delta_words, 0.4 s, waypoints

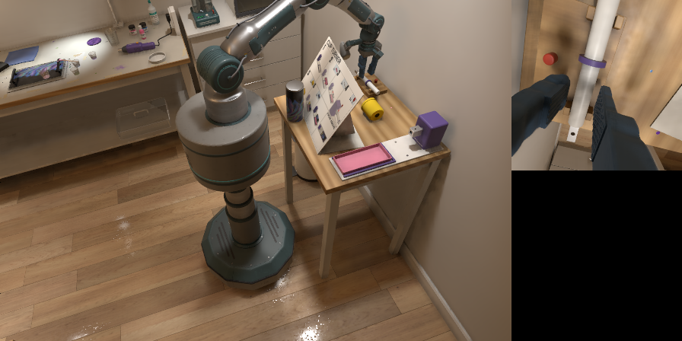R 405 932 1361, 0 100 1, -96 0 -29, 30. Base. Camera 1843, -7 75 66, 100 10 0

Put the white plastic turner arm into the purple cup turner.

R left 1 down 1 away 6 tipaway 0 B500500500
